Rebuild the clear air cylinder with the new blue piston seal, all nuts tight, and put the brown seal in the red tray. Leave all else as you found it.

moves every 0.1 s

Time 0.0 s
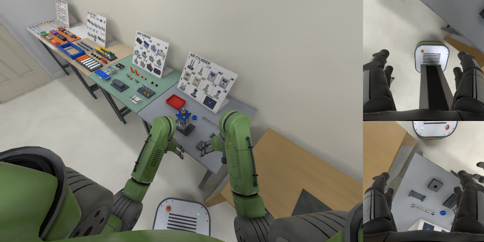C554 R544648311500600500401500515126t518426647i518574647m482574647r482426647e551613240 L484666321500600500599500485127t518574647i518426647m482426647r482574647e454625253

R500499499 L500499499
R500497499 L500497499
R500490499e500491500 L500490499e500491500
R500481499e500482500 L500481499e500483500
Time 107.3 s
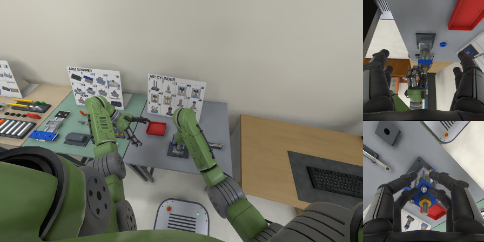C554 R504666330500600500412500453021t519481647i518518647m482518647r482481647e538624263 L447656345564576490515500599127t518574647i518426647m482426647r482574647e440611282

R495500497500541500500
R495500498500541500500
R495499498500538501500
R497499498500524501500
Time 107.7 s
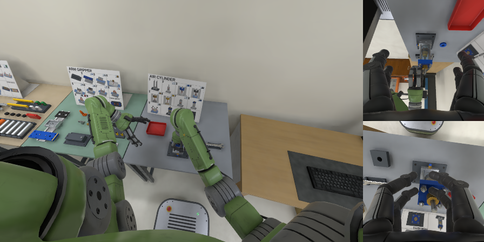C554 R502666329499600500400499506021t519481647i518518647m482518647r482481647e537627264 L447656345564576490515500599127t518574647i518426647m482426647r482574647e440611282

R500499499500509500500
R501500499
hold
Rt500503500i500497500m500497500r500503500
Rt500505500i500495500m500494500r500505500
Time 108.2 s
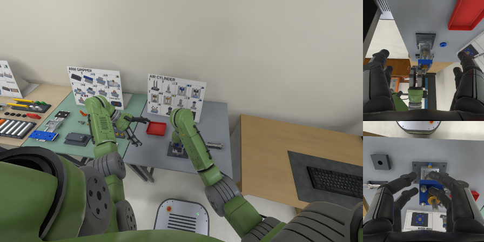C554 R501666330500600500400500510020t519482647i518518647m482518647r482481647e536627265 L447656345564576490515500599127t518574647i518426647m482426647r482574647e440611282

Rt500505500r500505500
Rt500501500i500499500m500498500r500501500
Rt500509497i500487495m500486495r500514495
Rt500518491i500474487m500474486r500526487
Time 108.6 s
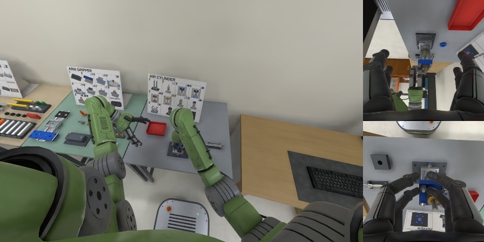C554 R501666330500600500400500509012t519486646i518514646m482514647r482485647e537627265 L447656345564576490515500599127t518574647i518426647m482426647r482574647e440611282

Rt500523488i500468481m500466480r500533481
Rt500495503i500507504m500504502r500497502
Rm500505502
hold
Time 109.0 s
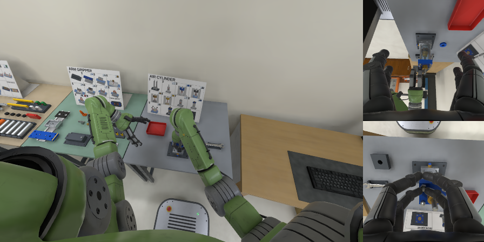C554 R501666330500600501400500509001t519490646i518508645m482509645r482490645e536627265 L447656345564576490515500599127t518574647i518426647m482426647r482574647e440611282

R501501498499498500500m500505502r500496502
R503501498499484500500t500499500m500504502
R506500499500469500500i500501500
R507499499500461500500m500501501
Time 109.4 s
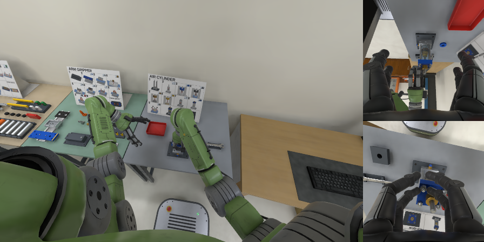C554 R502666329500600500401500488008t519488647i518512647m482514647r482486647e537626264 L447656345564576490515500599127t518574647i518426647m482426647r482574647e440611282

R507500500500459500500r500501500
R507500501500459500500m500499500r500502499
R506500503500459500500m500499499
R505500504501459500500m500498499
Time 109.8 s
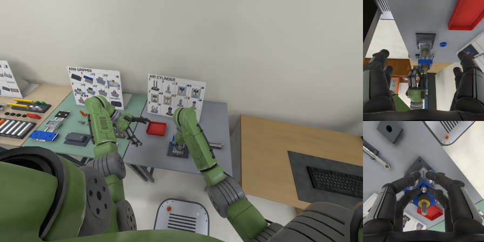C554 R505666331500600500424500435008t519488647i518512647m482514648r482487647e538624264 L447656345564576490515500599127t518574647i518426647m482426647r482574647e440611282

R505500504501459500500
R505500504501460500500
R504500504500463500500m500498499
R502500502500476500500m500497499
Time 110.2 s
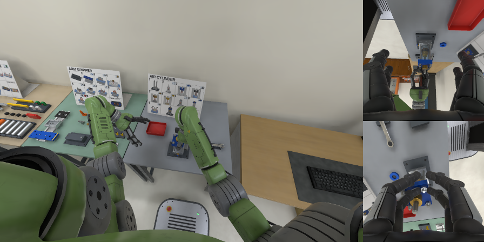C554 R506666333500600500471500404008t519488647i518512647m482514647r482487647e539621265 L447656345564576490515500599127t518574647i518426647m482426647r482574647e440611282

R501499501500490500500
hold
Rm500497499
Rt500497500i500503500m500500499r500498500
Rt500494500i500506500m500504499r500493500
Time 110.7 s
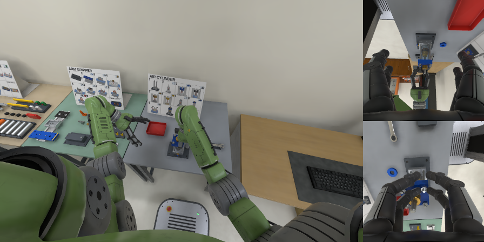C554 R506666333500600500480500402008t519488647i518512647m482514647r482487647e538621265 L447656345564576490515500599127t518574647i518426647m482426647r482574647e440611282

Rt500494500i500506500m500505499
Rr500496500
Rm500502501
Rm500501501
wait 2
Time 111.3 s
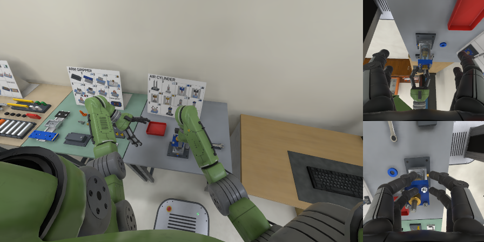C554 R506666333500600500480500402021t519481647i518518647m482519647r482481647e538621265 L447656345564576490515500599127t518574647i518426647m482426647r482574647e440611282

R500500496500516500500
R499500494500532500500
R498500493500540500500
R497499493500541500500
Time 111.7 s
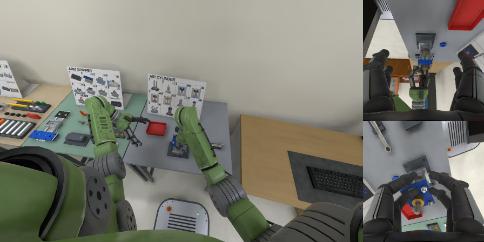C554 R506666331500600500446500416021t519481647i518518647m482519647r482482646e538623264 L447656345564576490515500599127t518574647i518426647m482426647r482574647e440611282

R497499494500541500500
R496499495500541500500
R495500496500541500500
R495500497500541500500e497502502
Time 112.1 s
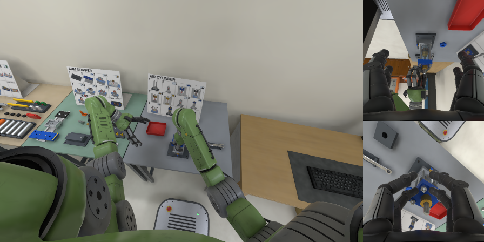C554 R504666330500600500408500460021t519481647i518518647m482519647r482482646e538626264 L447656345564576490515500599127t518574647i518426647m482426647r482574647e440611282

R495499498500541500500
R495499498500538501500
R497500498500524501500
hold
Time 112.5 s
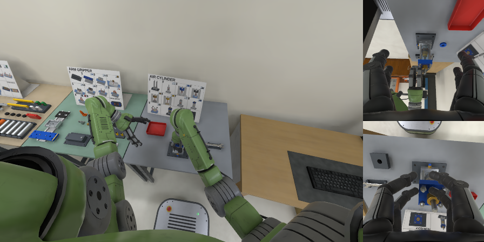C554 R501666329499600500400499509021t519481647i518518647m482519647r482482646e537627264 L447656345564576490515500599127t518574647i518426647m482426647r482574647e440611282

R501499499500501500500
hold
Rt500503500i500497500m500497500r500503500
Rt500505500i500495500m500495500r500505500
Rt500505500i500495500m500495500
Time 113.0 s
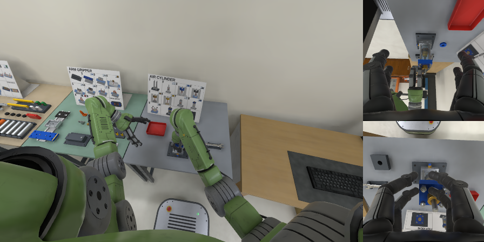C554 R501666329500600500400500510018t519483647i518517647m482517647r482483647e537627264 L447656345564576490515500599127t518574647i518426647m482426647r482574647e440611282

Rt500501499i500498499m500498499r500501499
Rt500510496i500486494m500486494r500514494
Rt500502500i500498500m500498500r500502500
Rt500504499i500494498m500493498r500506498
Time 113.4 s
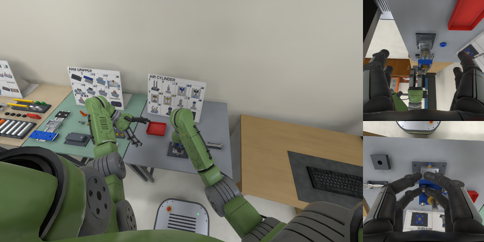C554 R501666330499600500400499509000t519491644i518507644m482509644r482490645e537627264 L447656345564576490515500599127t518574647i518426647m482426647r482574647e440611282

Ri500498500r500504499
Rt500498501i500504502m500503502r500498502
Rt500497502m500504502
Rm500505503r500497502
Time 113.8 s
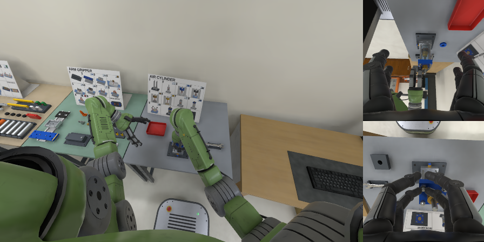C554 R501666330499600501400499509005t519489646i518510646m482510645r482489646e537627265 L447656345564576490515500599127t518574647i518426647m482426647r482574647e440611282

Rm500505502
R502501498499498500500r500499501
R504500499500484500500
R506500499500469500500m500499500
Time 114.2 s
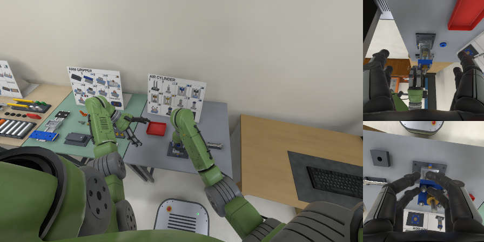C554 R502666329500600500400500501008t519488647i518512647m482514647r482486648e537627264 L447656345564576490515500599127t518574647i518426647m482426647r482574647e440611282

R507500500500461500500
R507500500500459500500r500501499
R506500501500459500500m500499500
R506500502500459500500m500498499r500504498
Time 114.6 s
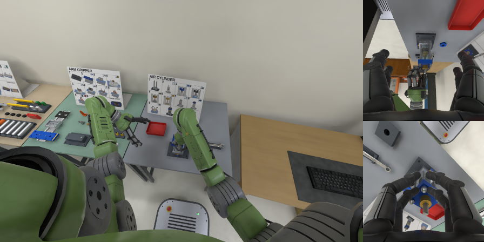C554 R505666330500600500419499441008t519488647i518512647m482514647r482482648e538624264 L447656346564576490515500599127t518574647i518426647m482426647r482574647e440611282

R505500504501459500500
R503500505501459500500m500497499r500509497
R501499506501459500500r500510497
R498499507500461500500m500497499r500511496
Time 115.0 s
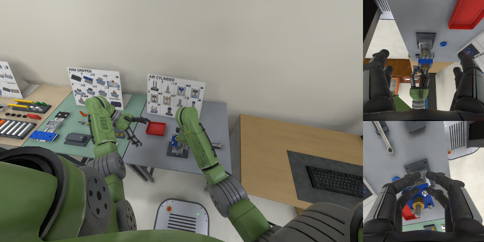C554 R507666332500600500458500409008t519488647i518512647m482514647r482482648e537622265 L447656346564576490515500599127t518574647i518426647m482426647r482574647e438611283

R494499505500474500500m500497499r500512496
R491499502500488501500m500496499r500512496
R489498499r500511496
Rm500494499r500511496
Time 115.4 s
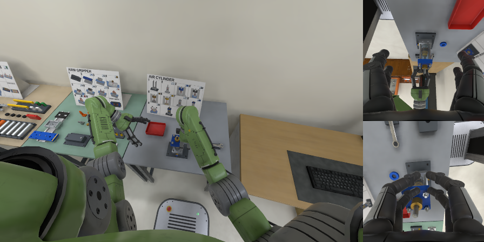C554 R508667333501600500479500402008t519488647i518512647m482515647r482485647e537620265 L446656346564577490515500599127t518574647i518426647m482426647r482574647e438611282

Rt500497500i500503500m500496498r500509496
Rt500494500i500506500m500500498r500505496
Rt500494500i500506500m500501498r500505496
Rm500502499r500504497
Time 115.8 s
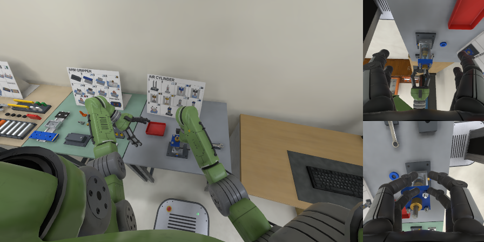C554 R508667333502600500479500402019t519482647i518517647m482515646r482484646e537621265 L446656345564576490515500599127t518574647i518426647m482426647r482574647e438611282

Rm500503500r500504497
hold
Rm500502501r500503498
hold
Rr500503500
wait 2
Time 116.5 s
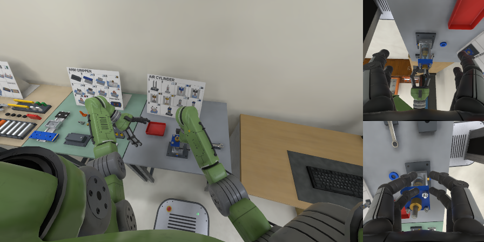C554 R508667333502600500479500402021t519481647i518518647m482519647r482483646e537621265 L446656346564576490515500599127t518574647i518426647m482426647r482574647e438611282

R492497499
R495497499r500502500
R498497499
R501497498
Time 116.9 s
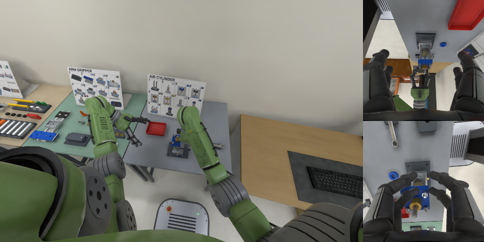C554 R509667333501600499480500402021t519481647i518518647m482519647r482483647e539621264 L447656345564576490515500599127t518574647i518426647m482426647r482574647e439611282

R502497498r500502499
R502497498
R502496499r500501499
R502496499r500498501
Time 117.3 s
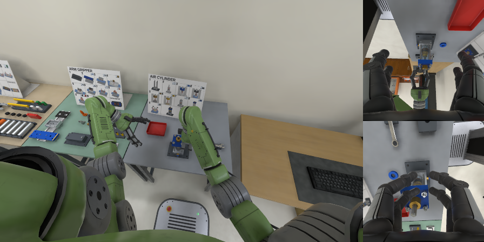C554 R510666332500600500480500402021t519481647i518518647m482519647r482484646e540621263 L447656345564576490515500599127t518574647i518426647m482426647r482574647e440611282

Rr500497501
R501498499
hold
hold
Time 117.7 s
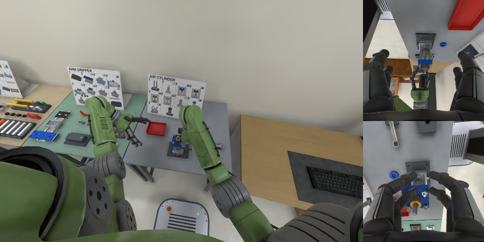C554 R510665332500600500480500402021t519481647i518518647m482519647r482482647e540620263 L447656345564576490515500599127t518574647i518426647m482426647r482574647e440611282

hold
R498499499
R495499500
R494499500
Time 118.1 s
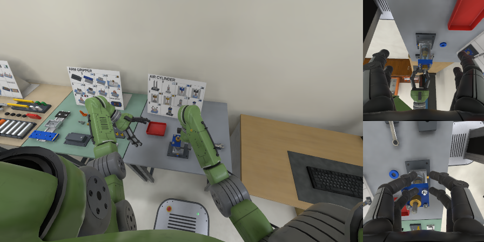C554 R509665333500600500480500402021t519481647i518518647m482519647r482482647e540620264 L447656345564576490515500599127t518574647i518426647m482426647r482574647e440611282

R494500500
R495500500
R496501500
R498501499
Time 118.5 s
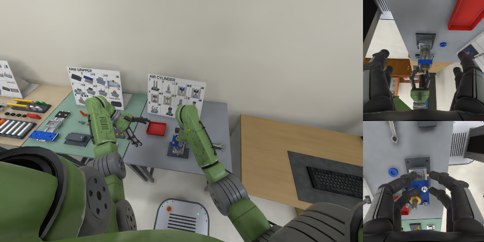C554 R507665333500600500480500402021t519481647i518518647m482519647r482482647e539620265 L447656345564576490515500599127t518574647i518426647m482426647r482574647e440611282

R499501498
hold
hold
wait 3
R501499498500510500500
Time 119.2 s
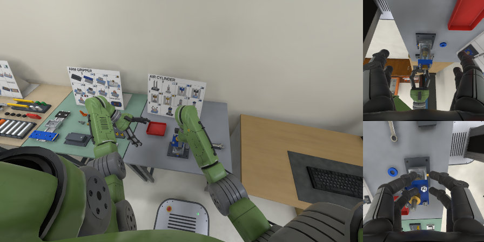C554 R506666333500600500480500402021t519481647i518518647m482519647r482482647e538620265 L447656345564576490515500599127t518574647i518426647m482426647r482574647e440611282

R500499495500526500500
R498499493500539500500
R497500493500543500500
R496499494500544500500
